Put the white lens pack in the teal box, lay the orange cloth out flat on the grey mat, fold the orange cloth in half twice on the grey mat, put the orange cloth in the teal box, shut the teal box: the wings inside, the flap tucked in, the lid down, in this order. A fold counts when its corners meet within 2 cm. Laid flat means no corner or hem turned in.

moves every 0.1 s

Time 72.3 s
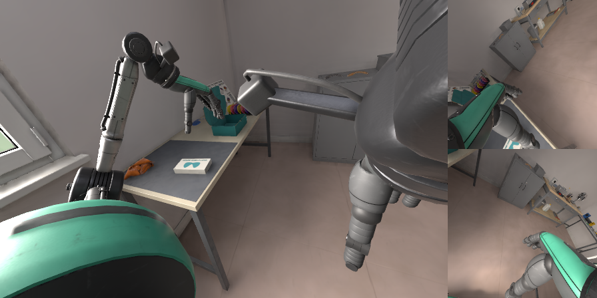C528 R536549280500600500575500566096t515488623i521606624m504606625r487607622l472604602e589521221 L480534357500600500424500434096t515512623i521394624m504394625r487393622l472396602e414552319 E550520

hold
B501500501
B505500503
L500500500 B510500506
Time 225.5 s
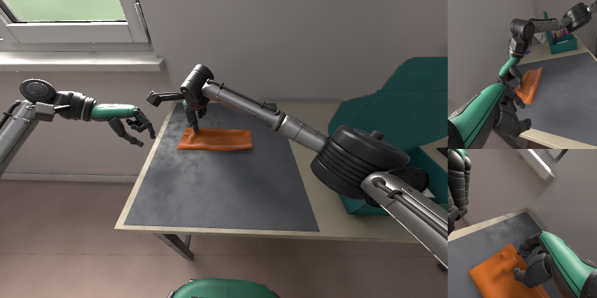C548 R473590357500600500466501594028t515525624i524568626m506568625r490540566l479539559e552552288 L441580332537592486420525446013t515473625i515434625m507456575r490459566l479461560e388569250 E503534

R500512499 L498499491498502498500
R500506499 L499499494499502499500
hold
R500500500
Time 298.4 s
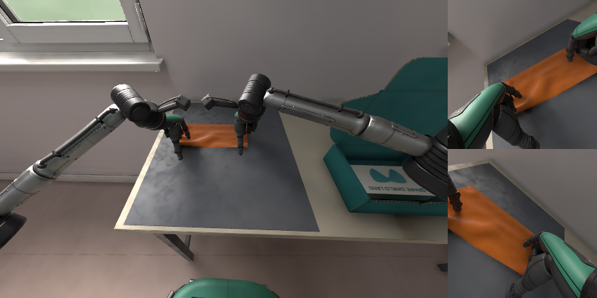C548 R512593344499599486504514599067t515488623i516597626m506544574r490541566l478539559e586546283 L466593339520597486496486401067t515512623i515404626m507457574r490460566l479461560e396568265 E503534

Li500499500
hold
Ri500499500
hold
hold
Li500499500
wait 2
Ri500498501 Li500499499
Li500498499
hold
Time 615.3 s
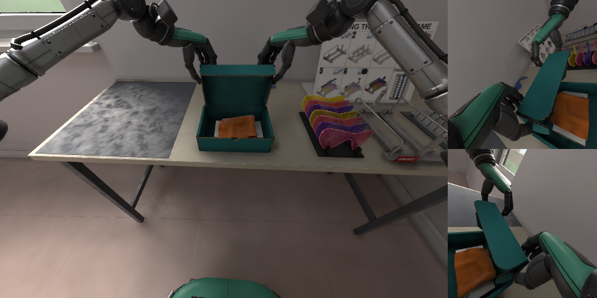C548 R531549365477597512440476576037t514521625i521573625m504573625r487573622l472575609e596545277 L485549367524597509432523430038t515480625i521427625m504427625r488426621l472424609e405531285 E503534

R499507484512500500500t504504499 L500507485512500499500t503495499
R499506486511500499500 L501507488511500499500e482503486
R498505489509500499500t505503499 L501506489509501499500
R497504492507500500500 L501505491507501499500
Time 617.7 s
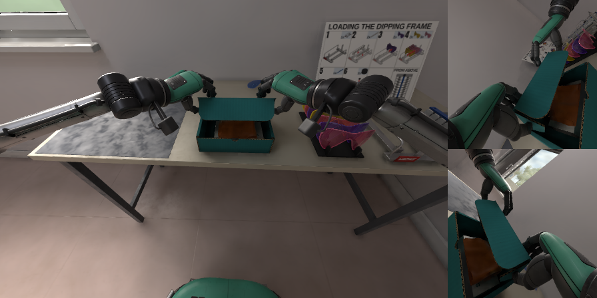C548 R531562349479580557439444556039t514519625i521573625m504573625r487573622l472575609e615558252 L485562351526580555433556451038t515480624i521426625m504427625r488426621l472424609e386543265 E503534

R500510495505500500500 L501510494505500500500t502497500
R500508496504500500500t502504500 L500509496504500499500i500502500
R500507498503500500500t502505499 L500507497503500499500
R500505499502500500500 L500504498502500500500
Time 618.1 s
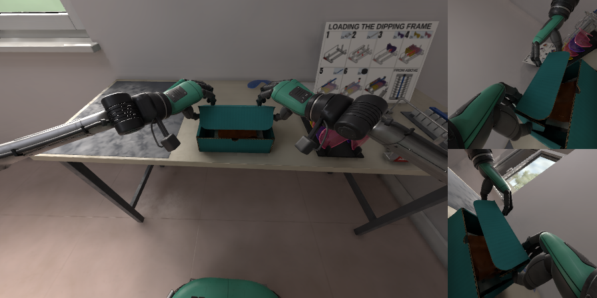C548 R531566347479576562439441552038t515520625i521573626m504573625r487573622l472575609e616560248 L485566349527576560434560455038t515480624i521427626m504427625r488426621l472424609e385546263 E503534

Ri499499500 L500502499
hold
L500501500i500503499
R499500500
Lt499508500i500500501
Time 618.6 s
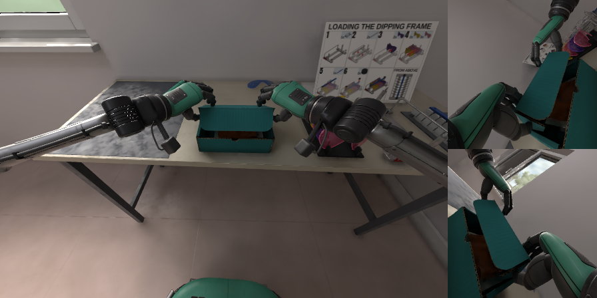C548 R531566347479575562439440552037t515520624i520573626m504573625r487573622l472575609e616561248 L485566349527575560434560455038t515480624i521427625m504427625r488426621l472424609e385547262 E503534

Ri501498499 Lt497520500i500500501
Lt496518501
Lt497514500
Rt502504500 Lt498511499i500501499
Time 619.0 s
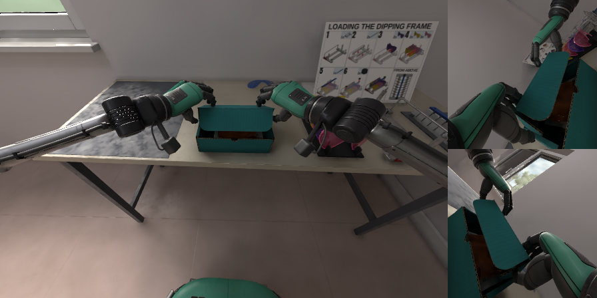C548 R531566347479575562439440552037t515521624i521573625m504573625r487573622l472575609e616561248 L485566349527575560434560455057t511499625i521426626m504427625r488426621l472424609e385547262 E503534

Lt498512498
Lt499511497
Ri500498500 Lt499507498
hold
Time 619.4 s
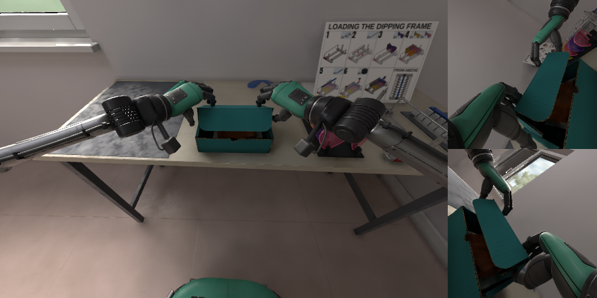C548 R531566347479575562439440552036t516521624i521573625m504573625r487573622l472575609e616561248 L485566349527575560434560455070t509512622i521426625m504427625r488426621l472424609e385547262 E503534

Rt501503500
hold
Rt500503500
hold
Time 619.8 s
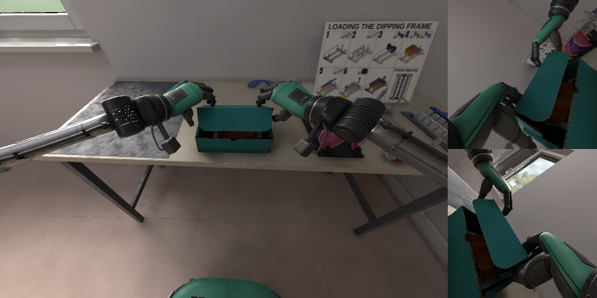C548 R531566347479575562439440552037t515521625i521573625m504573625r487573622l472575609e616561248 L485566349527575560434560455071t509512622i521426625m504427625r488426621l472424609e385547262 E503534

R500500500
R503497500t501503499i499498500
R507494499
R510492499t501502499
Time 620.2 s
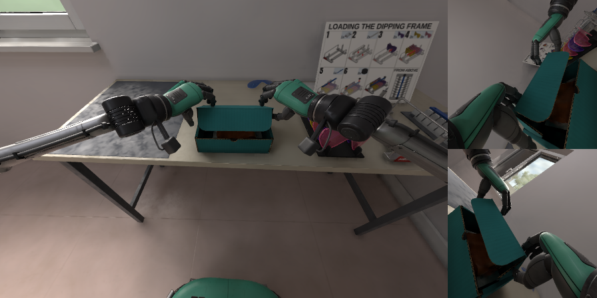C548 R533565347479576562439440552033t516524624i520571625m504573625r487573622l472575609e617559247 L485566349527575560434560455071t509512622i521426625m504427625r488426621l472424609e385547262 E503534

R512491498t500499500i500501500
R513491496499499500500t499497500
R513491492497499502500
R511491485495500503500
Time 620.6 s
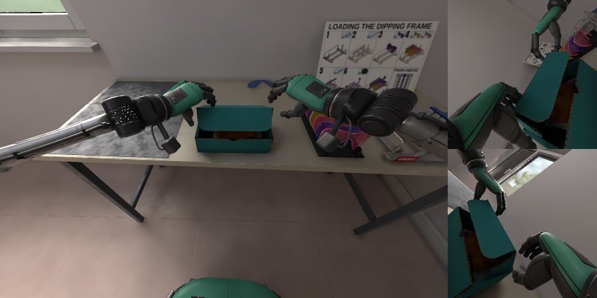C548 R538561344477577560439441553036t515521624i521572625m504573625r487573622l472575609e621554243 L485566349527575560434560455071t509512622i521426625m504427625r488426621l472424609e385547262 E503534

R509491479494500503500
R507494477494500503500
R504498477494500503500
R500500479494500504500
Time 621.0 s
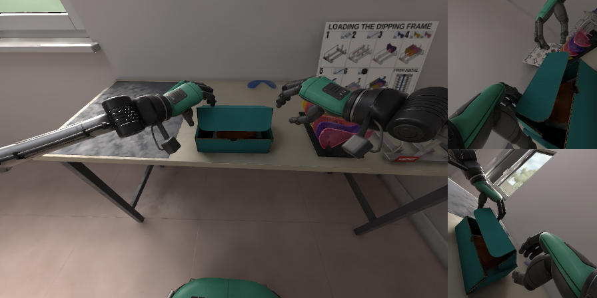C548 R541559334474581553442443558036t515521624i521572625m504573625r487573622l472575609e625547235 L485566349527575560434560455071t509512622i521426625m504427625r488426621l472424609e385547262 E503534

R497501480494500504500
R494504481494500503500
R493506481494500503500
R492506484494500503500
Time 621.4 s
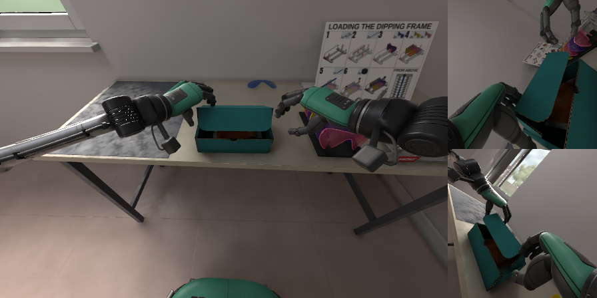C548 R538561326469583546445445563036t515521624i521572625m504573625r487573622l472575609e627543230 L485566349527575560434560455071t509512622i521426625m504427625r488426621l472424609e385547262 E503534

R492506487495500503500
R492506490496499502500
R494504493
R496502496499500501500
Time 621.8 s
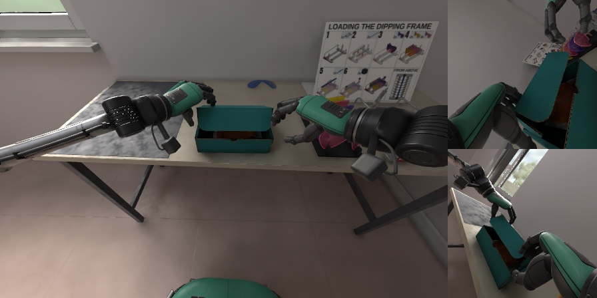C548 R535564321467585542446447566036t515521624i521572625m504573625r487573622l472575609e627543230 L485566349527575560434560455071t509512622i521426625m504427625r488426621l472424609e385547262 E503534

hold
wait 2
Rt504502501i501505501m500501500
Rt527514499i502524499m500512502r500505501l500501500
Rt548535487i503546491m500532503r499525501l497509499
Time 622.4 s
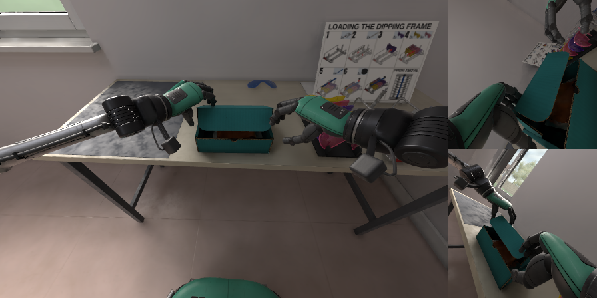C548 R535564321467585541447447566039t522524625i521580626m504575626r487574622l472575609e627543230 L485566349527575560434560455071t509512622i521426625m504427625r488426621l472424609e385547262 E503534

Rt548554469i504555480m500565488r497546494l493523494
Rt523563456i504545475m500564477r496558480l490535486
Rt495552461i503525481m500540481r496545476l491536480
Rt486531476i502511490m500519485r498525482l495521486
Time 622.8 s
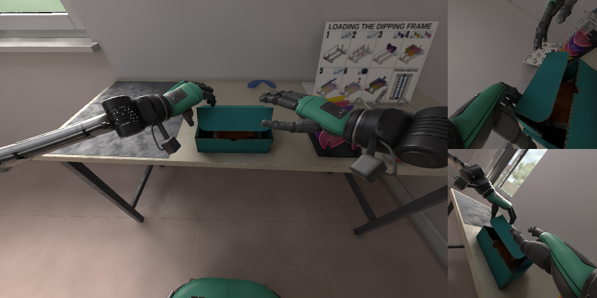C548 R535564321467585541447447566037t569590583i526638602m504645610r483634607l462611597e627543230 L485566349527575560434560455071t509512622i521426625m504427625r488426621l472424609e385547262 E503534

Rt490512491i501502498m500505495l499507494
Rt496498505i501492507m500479513r500493507
Rt493488514i502483514m501420516r503449522l503477513
Rt485482517i502479516m501394478r506404499l511435506
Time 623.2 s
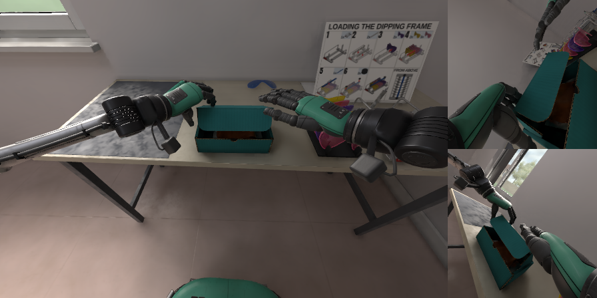C548 R535564321467585541447447566014t556598582i528633607m504621623r483628611l462614594e627543230 L485566349527575560434560455071t509512622i521426625m504427625r488426621l472424609e385547262 E503534

Rt478483513i501478514m501418443r507408457l516422475
Rt482489507r508446442l512445453
Rt488495501i500491504r503489459l507483460
Rt497497501i500496502m500501493r499499487l503500482
